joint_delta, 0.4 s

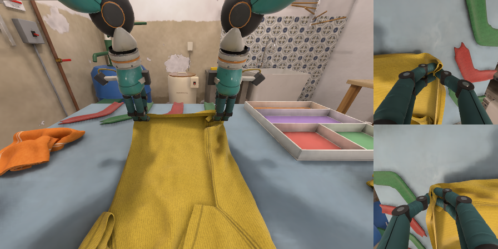R joints 111 38 -116 85 -83 48 68, 562 -97 81, 28 0 -96, -96 0 -28, 0, tips 0 -13 145, 12 4 147, -12 5 147. L joints 111 42 -118 88 -83 46 65, 563 129 81, 28 0 -96, 96 -1 28, 0, tips 0 7 147, 12 -6 148, -12 -6 147. Torso joints 484. Base. Head 0 29. Camera 199 0 247, 88 0 -48, 0 -100 0

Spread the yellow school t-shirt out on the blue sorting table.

R445461512404518499439499t500508496i500492496m500494498 L438457516396523499434500t500489495i500509496m500508497
